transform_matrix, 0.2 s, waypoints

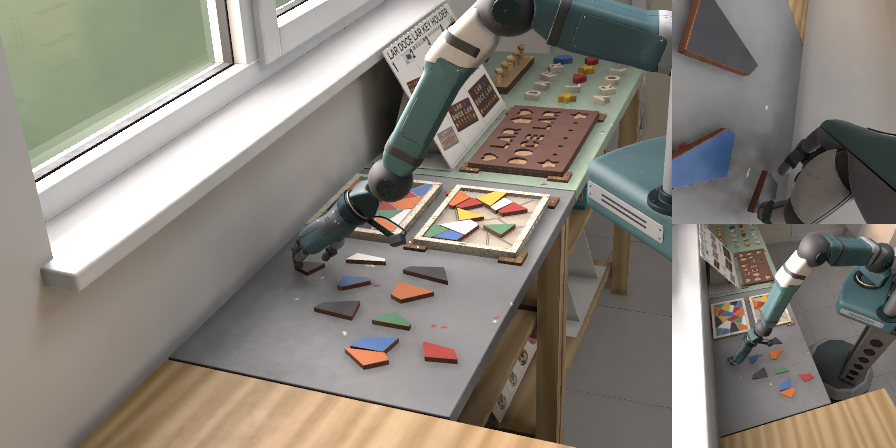R 475 538 30, 62 2 -79, -7 100 -2, 22, tips 15 21 125, 15 72 126, 6 43 74. Base. Camera -1030 974 866, 85 -28 -44, -34 -94 -8
matrix: -0.784 -0.066 0.617 0.475 -0.064 0.998 0.025 0.538 -0.617 -0.020 -0.787 0.030; gripper: 0.022; thumb: 0.015 0.021 0.125; index: 0.015 0.072 0.126; middle: 0.006 0.043 0.074
base: 0.000 0.000 0.000

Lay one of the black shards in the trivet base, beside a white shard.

matrix: -0.787 -0.067 0.614 0.475 -0.064 0.998 0.027 0.539 -0.614 -0.018 -0.789 0.030; gripper: 0.052; thumb: 0.015 -0.003 0.125; index: 0.015 0.098 0.125
base: 0.001 0.000 0.000
